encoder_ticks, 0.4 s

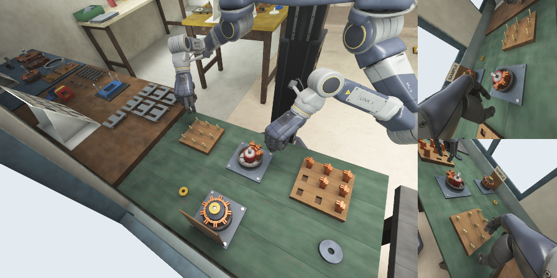R joints 103 58 -77 127 79 -82 -13, 345 -296 928, 0 0 -100, 87 50 0, 52, tips 15 14 124, 24 81 126, 6 80 125, -10 40 66, -21 39 59. L joints 51 51 -84 129 36 -84 16, 394 85 905, 17 12 -98, -71 71 -4, 8, tips 15 -30 124, 15 -63 126, 6 -43 74, -10 -40 66, -22 -39 59. Torso joints 529. Base. Camera 780 165 1441, -46 -45 -77, -53 83 -17
3215,2712,1176,3492,2943,1114,1902,52,15,14,124,24,81,126,6,80,125,-10,40,66,-21,39,59,2625,2633,1089,3521,2462,1091,2231,8,15,-30,124,15,-63,126,6,-43,74,-10,-40,66,-22,-39,59,529,0,0,2048

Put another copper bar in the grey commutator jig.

3215,2712,1176,3492,2943,1114,1902,52,15,15,124,24,81,126,6,81,125,-10,40,66,-21,39,58,2735,2602,1101,3530,2446,1045,2300,9,15,-30,124,15,-64,126,6,-43,74,-10,-40,66,-21,-39,59,529,0,0,2048
